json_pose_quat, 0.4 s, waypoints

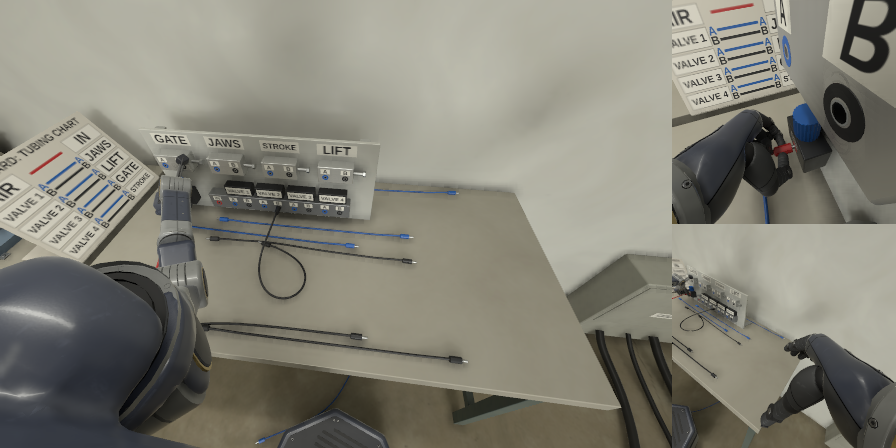R 377 -482 1271, 1 44 -90, 82 51 26, 96, tips 15 -12 123, 21 106 124, 4 106 125, -13 107 122, -28 104 102. L 464 767 898, 45 16 -88, 34 -94 0, 1, tips 15 -35 105, 19 -58 107, 6 -45 63, -10 -43 56, -22 -42 51. Base. Head 25 48. Camera 103 34 1513, 61 28 -74, 42 -91 0
{"right": {"position": [0.377, -0.482, 1.271], "rotation": [0.102, -0.450, -0.863, -0.205], "gripper": 0.096, "thumb": [0.015, -0.012, 0.123], "index": [0.021, 0.106, 0.124], "middle": [0.004, 0.106, 0.125], "ring": [-0.013, 0.107, 0.122], "little": [-0.028, 0.104, 0.102]}, "left": {"position": [0.464, 0.767, 0.898], "rotation": [0.041, -0.954, -0.167, -0.245], "gripper": 0.001, "thumb": [0.015, -0.035, 0.105], "index": [0.019, -0.058, 0.107], "middle": [0.006, -0.045, 0.063], "ring": [-0.010, -0.043, 0.056], "little": [-0.022, -0.042, 0.051]}, "base": [0.000, 0.000, 0.000], "head": [0.437, 0.837]}

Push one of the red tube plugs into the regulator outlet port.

{"left": {"position": [0.476, 0.768, 0.902], "rotation": [0.042, -0.954, -0.164, -0.246], "gripper": 0.000, "thumb": [0.020, -0.055, 0.093], "index": [0.022, -0.039, 0.094], "little": [-0.022, -0.041, 0.051]}, "base": [0.000, 0.000, 0.001]}
